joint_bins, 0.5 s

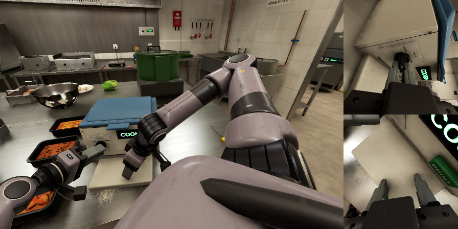R joints -33 108 17 139 -118 53 -115, 370 -309 37, 44 4 -90, 9 -100 0, 56. L joints 60 -14 -65 53 97 -33 12, 480 -278 89, 9 -96 -27, -42 -28 87, 12. Torso joints 381. Camera 98 -79 431, 41 -77 -49, -88 -47 0

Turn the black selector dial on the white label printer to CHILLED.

129 128 128 128 129 129 127 152 154 138 85 153 72 150 179 0 127
